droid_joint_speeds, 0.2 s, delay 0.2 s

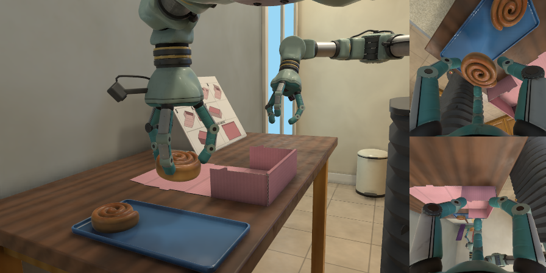R joints 92 56 -91 99 -87 82 44, 499 -208 941, 0 54 -84, -87 41 27, 49, tips 0 -32 147, 28 16 147, -28 16 147. L joints 100 48 -98 94 -118 109 -3, 524 291 934, 0 0 -100, 97 -23 0, 73, tips 0 49 147, 37 -21 146, -36 -21 146. Torso joints 304. Base. Camera 224 719 1067, 49 -85 -18, -87 -49 -4

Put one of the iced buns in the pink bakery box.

[0.00, 0.00, 0.00, 0.00, 0.00, 0.00, -0.01, 0.66, 0.000, 0.000, 0.000, 0.000, 0.000, 0.000, 0.000, 0.000, 0.000, -0.07, -0.25, 0.09, 0.15, -0.02, 0.00, 0.41, 0.60, 0.000, 0.000, 0.000, 0.000, 0.000, 0.000, 0.000, 0.000, 0.000, 0.000, 0.000, 0.000, 0.00]
